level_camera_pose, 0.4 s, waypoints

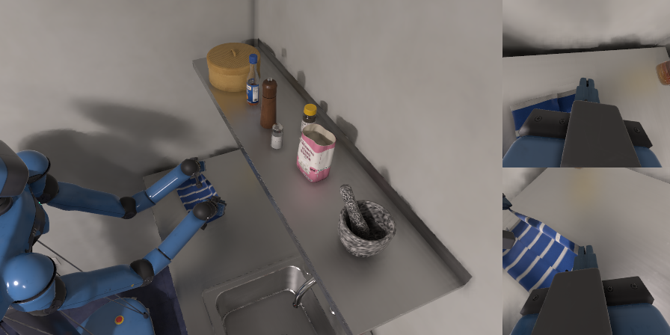R -139 1335 1056, 26 66 71, 94 0 -35, 2. L -266 1337 1291, 4 71 70, 99 -11 5, 2. Camera 1401, 0 72 69, 100 0 0
R465834514526566571594500465002 L434834573504571570599489505002

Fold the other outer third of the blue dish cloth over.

R451831507526566571594501465006 L419831566510567573598480504004
